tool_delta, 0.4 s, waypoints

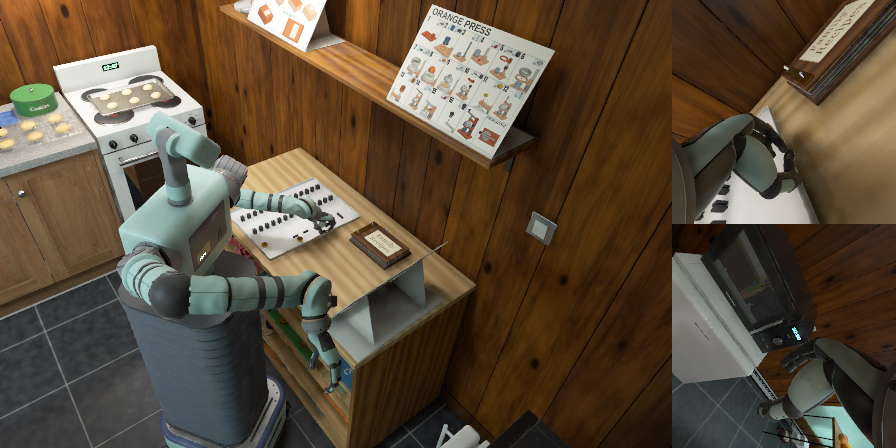R -2 993 628, -23 95 -18, 59 -1 -81, 55, tips 13 6 105, 18 73 105, 4 74 106. L 6 1361 1533, 3 100 3, -77 5 -64, 5, tips 14 -25 90, 16 -50 92, 5 -36 59. Base. Camera 1391, 2 65 76, 100 -3 0

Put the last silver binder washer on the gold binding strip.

R500500500500500500501t500500500i500500500m500500500 L552444471500500500498t500499500i500503499m500500500 B500500500
